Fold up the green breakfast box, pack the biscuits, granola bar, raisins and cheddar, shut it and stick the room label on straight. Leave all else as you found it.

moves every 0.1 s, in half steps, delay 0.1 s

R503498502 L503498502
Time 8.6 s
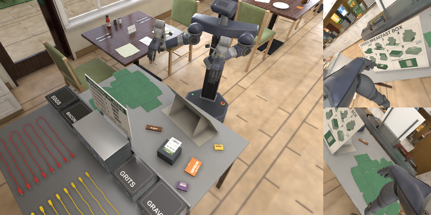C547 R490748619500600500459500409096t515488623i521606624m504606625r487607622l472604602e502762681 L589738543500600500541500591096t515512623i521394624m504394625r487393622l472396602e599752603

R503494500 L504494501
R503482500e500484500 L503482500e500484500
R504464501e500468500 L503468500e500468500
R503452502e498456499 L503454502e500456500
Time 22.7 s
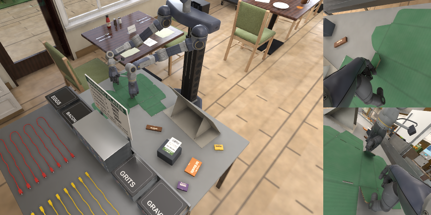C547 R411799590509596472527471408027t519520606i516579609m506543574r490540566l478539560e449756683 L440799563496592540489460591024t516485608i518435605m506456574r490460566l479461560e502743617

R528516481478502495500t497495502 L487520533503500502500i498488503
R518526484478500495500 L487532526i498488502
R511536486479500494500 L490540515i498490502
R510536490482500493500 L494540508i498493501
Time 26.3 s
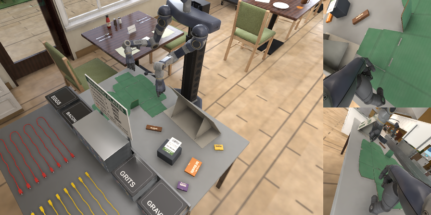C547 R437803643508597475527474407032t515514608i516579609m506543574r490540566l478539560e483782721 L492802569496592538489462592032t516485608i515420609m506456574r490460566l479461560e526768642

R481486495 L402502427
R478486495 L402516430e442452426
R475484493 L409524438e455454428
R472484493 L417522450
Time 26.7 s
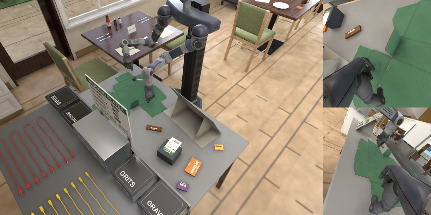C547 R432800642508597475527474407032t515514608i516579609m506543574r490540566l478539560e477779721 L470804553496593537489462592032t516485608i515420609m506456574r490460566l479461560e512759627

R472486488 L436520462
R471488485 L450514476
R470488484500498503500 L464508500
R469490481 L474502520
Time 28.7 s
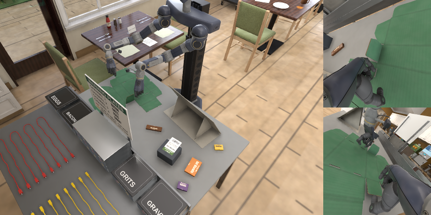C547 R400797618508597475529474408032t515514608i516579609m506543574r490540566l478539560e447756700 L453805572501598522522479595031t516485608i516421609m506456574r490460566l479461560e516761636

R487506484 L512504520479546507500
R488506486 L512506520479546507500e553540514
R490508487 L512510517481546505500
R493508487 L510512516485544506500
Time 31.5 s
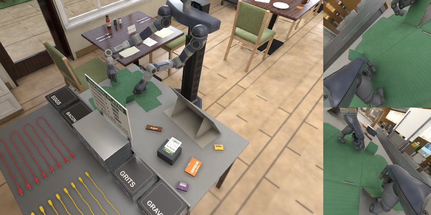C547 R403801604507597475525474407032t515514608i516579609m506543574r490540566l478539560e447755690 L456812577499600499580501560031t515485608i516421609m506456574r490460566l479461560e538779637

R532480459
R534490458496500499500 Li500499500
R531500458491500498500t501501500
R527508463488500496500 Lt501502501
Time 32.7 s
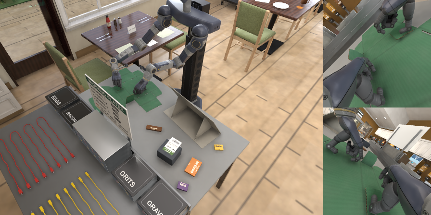C547 R415806587513587452522450416031t516515608i516579609m506543574r490540566l478539560e455762683 L456812578499600499580501560031t516485608i516420609m506456574r490460566l479461560e538778637

R490452523515500504500e479488532
R487424546521500506500 Li500500501
R495416570523500506500t500499500
R517438591520500503500
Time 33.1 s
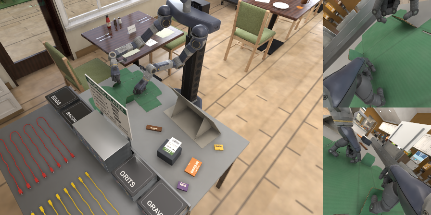C547 R413793597509593465524463410031t515515609i516579609m506543574r490540566l478539560e451760693 L456812577500600499580501560032t516486608i516421609m506456574r490460566l479461560e538778637

R542470602516498502500
R559498606509498502500e541544586
R566510604506500502500e559550583
R569516603506500499500e571550572 Li499500500
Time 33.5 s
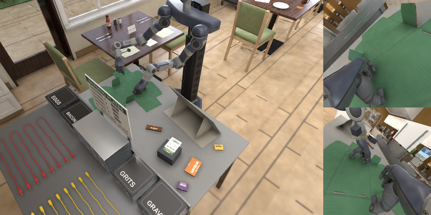C547 R423790619506596472525471407032t515514609i516579609m506543574r490540566l478539560e459769712 L456812577499600499580501560032t516486608i516421609m506456574r490460566l479461560e538778637

R567518602506498499500
R561530594
R556542580504498498500
R546550557
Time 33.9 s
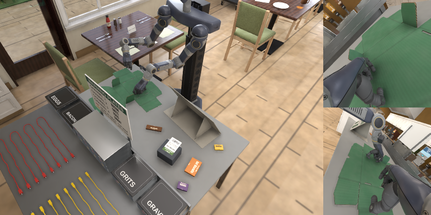C547 R436796640506596474525473407032t515514609i516579609m506543574r490540566l478539560e478780722 L456812577500600499580501560032t516485608i515421609m506456574r490460566l479461560e538778637

R534550535
R519532515
R506512505
R503502500
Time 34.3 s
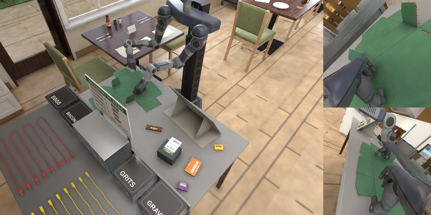C547 R440803645507596475525474407032t515514609i516579609m506543574r490540566l478539560e487783721 L456812577500600499580501560032t516485608i515421609m506456574r490460566l479461560e538778637

Lt500503502
R503502500
R501518498500500503500
R501534498
R501534498
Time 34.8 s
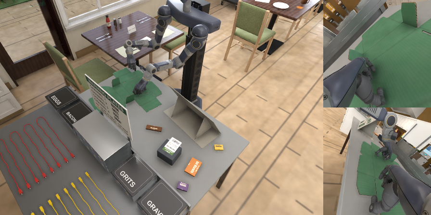C547 R440805645507597475525474407032t515514609i516579609m506543574r490540566l478539560e488784721 L456812577500600499580501560032t516485608i515421609m506456574r490460566l479461560e538778637

R502526497e504500501
R506514492
R511504486
R516504480
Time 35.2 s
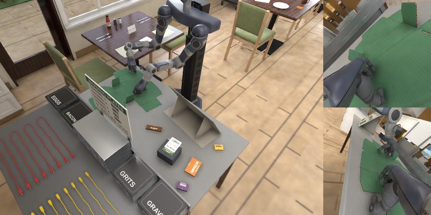C547 R440810644506597475525475407032t515515608i516579609m506543574r490540566l478539560e489784720 L456812577500600499580501560031t515485608i515421609m506456574r490460566l479461560e538778637

R515502481 Lt501504502
R512496484 Li500501500
R511488486t502501500
R509478489
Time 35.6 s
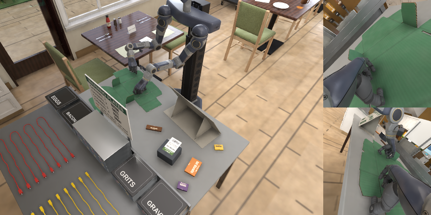C547 R442810642506597476525475406033t514513609i516579609m506543574r490540566l478539560e490784719 L456812577500600499580501560032t515486608i515421609m506456574r490460566l479461560e538778637

R510470487
R516468480t501503499 Li500499500
R520468472t500502499 Lt503502502
R522470469
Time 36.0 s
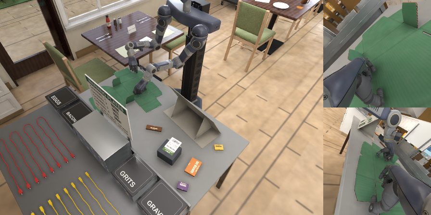C547 R444805639506597475526475407032t516514608i516579609m506543574r490540566l478539560e489784719 L456812577500600499580501560033t514487608i516421609m506456574r490460566l479461560e538778637

R525472466t499500500
R527476463 Lt503501501
R530482460
R531490458496500499500
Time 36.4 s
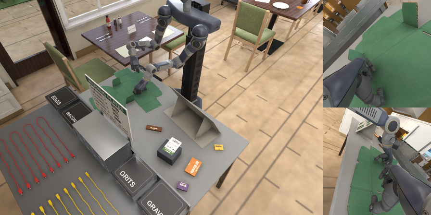C547 R449799631506597475525475407031t516515608i516579609m506543574r490540566l478539560e486784717 L456812577500600499580500560033t515486608i516421609m506456574r490460566l479461560e538778637

R532500459491500498500e509504492 Lt504501501
R529508464487500497500
R522516472482500496500 Li500501500
R519524477479500494500 Lt504500501
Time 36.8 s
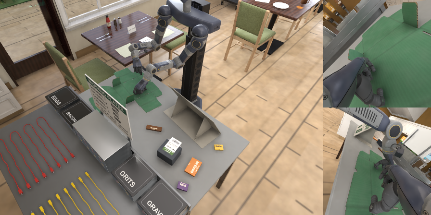C547 R456799622508595468525468409031t515515608i516579609m506543574r490540566l478539560e490786715 L456812577500600499580501560033t515486608i516420609m506456574r490460566l479461560e538778637

R515530481479500494500
R510534487481500495500
R509536492482500496500
R504522495488500498500
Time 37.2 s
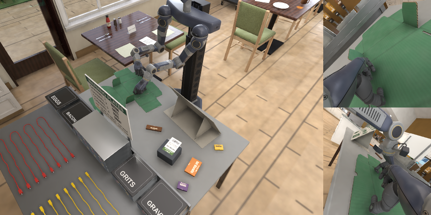C547 R459805618512589456524455414031t515515608i516579609m506543574r490540566l478539560e498788712 L456812577500600499580501560032t516486608i516421609m506456574r490460566l479461560e538778637

R500502500497500500500
R494478511507500501500 Li500500501
R485448522513500503500t500499500
R470422540521500506500 Lt502501501
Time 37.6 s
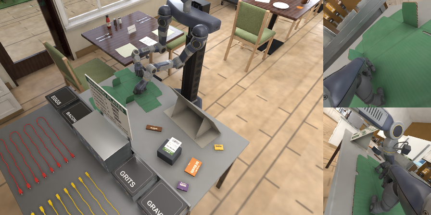C547 R459805618512588454523453415031t515515608i516579609m506543574r490540566l478539560e500788711 L456812577500600499580501560031t516485608i516421609m506456574r490460566l479461560e538778637

R455414554525500507500
R433432559522500505500e395458542
R411460557516500502500e403452535
R395484552512500502500e417450524
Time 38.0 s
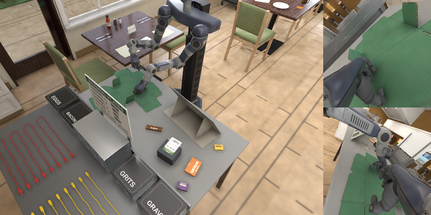C547 R448789629508595469525468409032t516514608i516579609m506543574r490540566l478539560e482782719 L456812577499600499580501560031t516485608i516421609m506456574r490460566l479461560e538779637

R388498544508498503500e428452514
R386512540e437456506
R388526538502500501500 Lt501501502
R396536535
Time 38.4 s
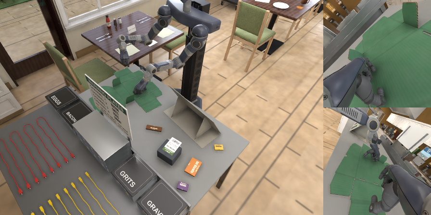C547 R424788640506597475526474407032t516514608i516579609m506543574r490540566l478539560e465772722 L456812577499600499580501560031t516485608i516421609m506456574r490460566l479461560e539779637

R411544531 Lt501501501
R440552527 Li499499501
R468552521
R488534511
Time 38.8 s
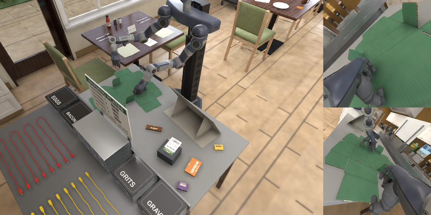C547 R405798647507597475526474407032t516514608i516579609m506543574r490540566l478539560e457765719 L456812577500600499580501560031t516486608i516421609m506456574r490460566l479461560e538779637

R498512503 Li499498501
Lt501500501
hold
R507500498
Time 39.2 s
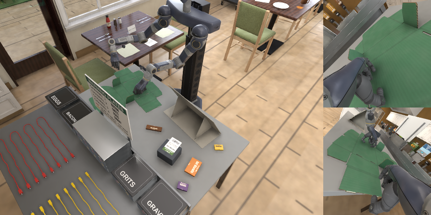C547 R403802648506597475526474407032t516514608i516579609m506543574r490540566l478539560e457765719 L456812577499600499580501560031t516485608i516421609m506456574r490460566l479461560e539779637

R531500496503502500500
R562500496506502499500e541528522
R591500495507502501500
R607502493509504502500
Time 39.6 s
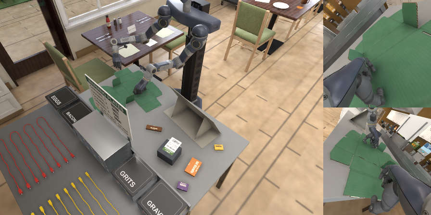C547 R409803648506597477525476406032t516514608i516579609m506543574r490540566l478539560e462769721 L456812577499600499580501560031t516485608i516421609m506456574r490460566l479461560e539779637

R611512489509504502500
R605520484509500502500 Lt501501501
R588524483507500501500
R567528487507500501500e553524491 Li499498500
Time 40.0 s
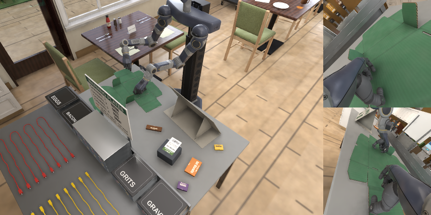C547 R435806646503599483523483404032t516514608i516579609m506543574r490540566l478539560e483782722 L456812577499600499580501560031t516485608i516421609m506456574r490460566l479461560e539778637

R542530490
R520530491504498501500
R509520492
R506510492
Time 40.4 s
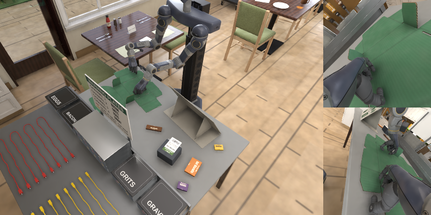C547 R442812644503599487524487404032t515514607i516579609m506543574r490540566l478539560e488784721 L456812577500600499580501560031t515485608i515420609m506456574r490460566l479461560e539778637

R507508491
R511508486t501500501 Lt502502501
R511508483 Li500499501
R511508483
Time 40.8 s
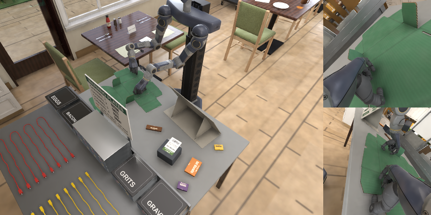C547 R443812642502599488524487404031t515515607i516579609m506543574r490540566l478539560e488784720 L456812577500600499580501560031t515485608i515420609m506456574r490460566l479461560e538778637

R514506483497500498500
R515506481495500496500t502500501 Li500500501
R511506486
Rt503501501
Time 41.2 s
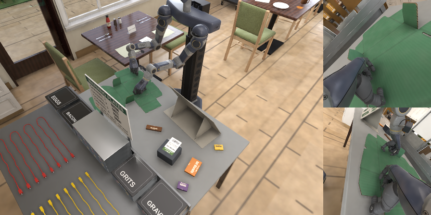C547 R444811640503599487523487404032t514514608i516579609m506543574r490540566l478539560e489784719 L456812577499600499580501560032t516486608i515420609m506456574r490460566l479461560e538778637

hold
Li500501501
R508508493497500498500 L507506501501502498500
R509504502492502497500t503502501 L527494501501508498500
R507502511490504497500t503502502 L554480502501514498500
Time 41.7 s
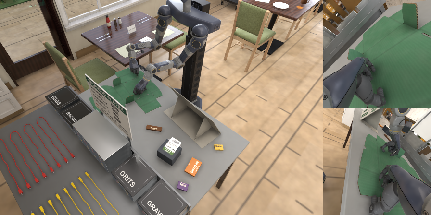C547 R445811640503599486523486404032t515514608i516579609m506543574r490540566l478539560e489784719 L457811577500600499581501559033t517486608i515420609m506456574r490460566l479461560e539779637

R503500515485504496500 L581480521500512500500t499500500i500501500
R500498513482502496500t503499502 L593492543t499499500i500500499e611538483
R500500510t503497502 L586506546t499499500
Rt502496501 L570514538
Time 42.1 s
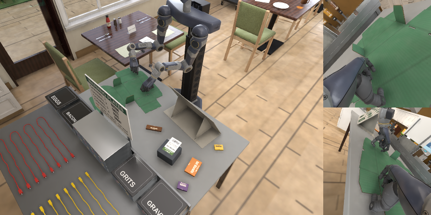C547 R445810642505597476521476405028t517518609i516579609m506543574r490540566l478539560e495786718 L474809583499600498585502553032t516486609i516421609m506456574r490460566l479461560e555785634

R500506500498500499500t501495501 L545524523
R500506497 L524528509
R505506494t501495501 L510522503
R507508491t500495501
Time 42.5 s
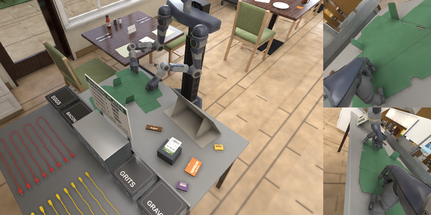C547 R445810642505597476521475405030t517516608i516579609m506543574r490540566l478539560e495786718 L481812588499600498585502553029t516483607i516420608m506456574r490460566l479461560e575789621

R510508485 Lt499504502
R511508483t501497501 L503518500t499505502i500501501
R511508483 Lt499506502
R511508483t502500501 Lt499507502
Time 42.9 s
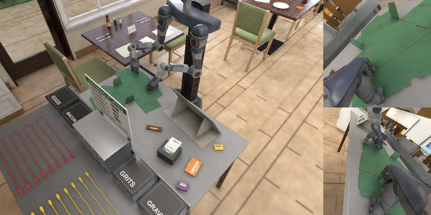C547 R446810640504597477520476405035t515511608i516579609m506543574r490540566l478539560e496786717 L482812588499600499585502553028t516482607i515420608m506456574r490460566l479461560e575789620

R510508485 Lt500508502
Rt503503500 Lt500508502i500501501
Rt503504500 Lt502508502i500501501
Rt503505500 Lt502509502
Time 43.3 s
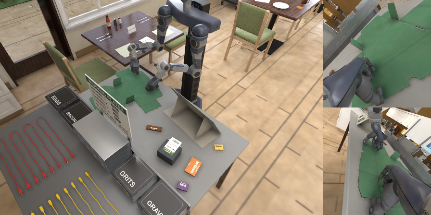C547 R447810639504597477520477405036t515510609i516579609m506543574r490540566l478539560e495786717 L481812588499600499585501553029t514483608i516421609m506456574r490460566l479461560e575789621

Rt503505500 Lt503509502
Rt503505500
R509508489 Lt504509502
R512504492t503506499 Lt505509502
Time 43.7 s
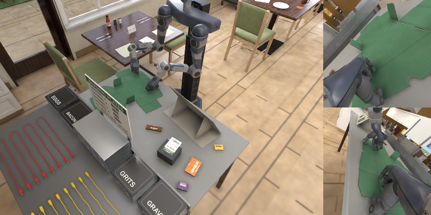C547 R447810639504597477521477405034t515512609i516579609m506543574r490540566l478539560e495786717 L482812588500600499585501553030t513484608i516421609m506456574r490460566l479461560e574789621

R515500491497502498500
R513494490 Li500499500
R514486488t504506499 Lt506509502
R512478489
